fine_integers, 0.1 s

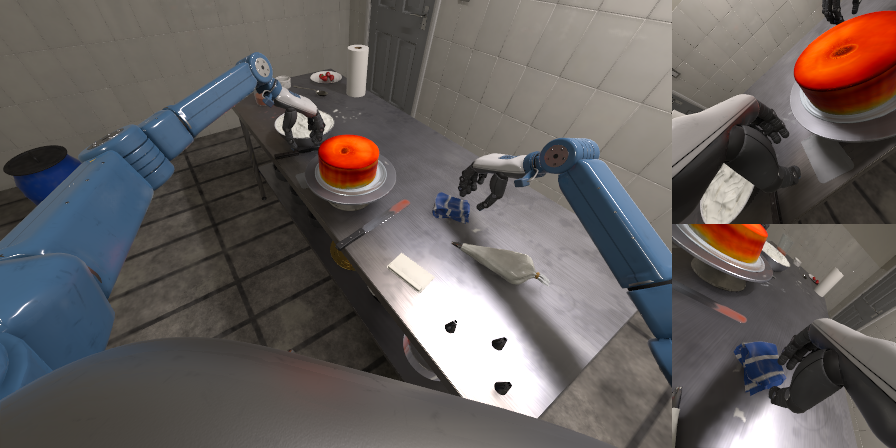R 852 -262 72, 5 5 -100, 76 65 7, 47, tips 21 32 177, 30 99 178, 6 101 178, -18 101 172, -39 103 155. L 949 331 131, 0 0 -100, -61 79 0, 60, tips 21 -26 176, 30 -107 178, 6 -107 178, -18 -108 173, -40 -111 155. Camera 137 19 654, 65 16 -75, 23 -97 0
85230,-26198,7167,12984,28268,1052,4693,2134,3195,17668,2954,9934,17829,562,10104,17782,-1757,10051,17249,-3941,10316,15522,94857,33127,13110,-10057,29746,-7,6043,2129,-2558,17636,2978,-10720,17771,577,-10742,17841,-1773,-10774,17265,-3959,-11065,15547

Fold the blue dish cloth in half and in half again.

84902,-25127,6731,13404,28213,380,4282,2134,3295,17668,2954,9834,17829,592,9990,17782,-1758,9919,17248,-3938,10166,15521,94859,33123,13108,-10059,29745,-9,6059,2122,-2531,17639,2977,-10689,17783,579,-10738,17852,-1774,-10839,17261,-3951,-11105,15548
